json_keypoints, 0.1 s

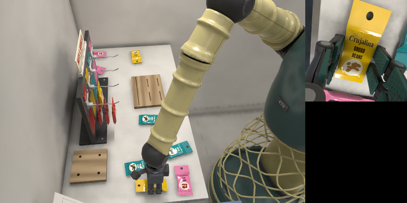R 716 70 29, 0 1 -100, -24 -97 -1, 47. Base. Camera 836 439 951, -19 -63 -75, -96 28 0
{"arm": {"points": [715.8, 69.7, 149.0, 724.3, 102.8, 29.2, 708.3, 38.1, 28.8]}, "base": [0.0, 0.0, 0.000]}

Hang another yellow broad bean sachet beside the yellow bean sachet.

{"arm": {"points": [694.0, 38.0, 177.5, 713.6, 80.9, 62.5, 700.6, 17.6, 55.0]}, "base": [0.1, 0.0, 0.000]}
